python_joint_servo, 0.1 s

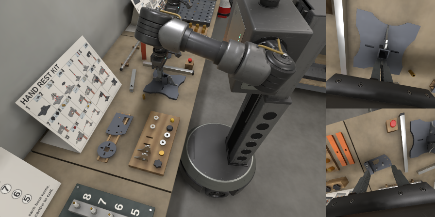R joints 123 48 -111 137 -77 18 -172, 389 -300 189, 0 0 -100, 19 98 1, 60. L joints 103 -9 -112 97 -65 10 2, 432 -46 62, 0 0 -100, 24 97 0, 5. Torso joints 704. Base. Camera 351 769 771, 5 -64 -77, -100 -9 1
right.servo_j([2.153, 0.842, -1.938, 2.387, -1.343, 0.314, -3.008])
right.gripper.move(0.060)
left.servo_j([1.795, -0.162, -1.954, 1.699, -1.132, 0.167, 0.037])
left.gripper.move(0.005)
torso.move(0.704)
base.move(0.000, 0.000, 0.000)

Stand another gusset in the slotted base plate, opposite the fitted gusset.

left.servo_j([1.789, -0.164, -1.959, 1.695, -1.130, 0.161, 0.035])
left.gripper.move(0.000)
